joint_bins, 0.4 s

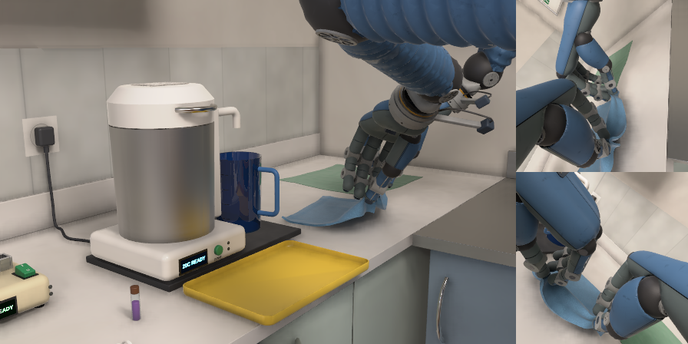R joints 138 30 -13 102 96 -27 -148, 729 -480 82, 23 4 -97, 88 42 22, 0, tips 27 65 198, 37 90 200, 7 85 200, -22 81 194. L joints 96 -12 73 77 -132 -54 57, 687 -337 79, 35 8 -93, -63 75 -17, 0, tips 28 -70 197, 37 -96 199, 6 -83 201, -22 -85 193. Torso joints 306. Camera 145 712 371, 61 -76 -21, -78 -63 -1

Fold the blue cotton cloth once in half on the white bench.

126 126 125 129 126 127 130 0 128 128 128 128 128 128 128 128 128 128 128 128 124 128 130 129 131 128 124 0 128 128 128 128 128 128 128 128 128 128 128 128 128
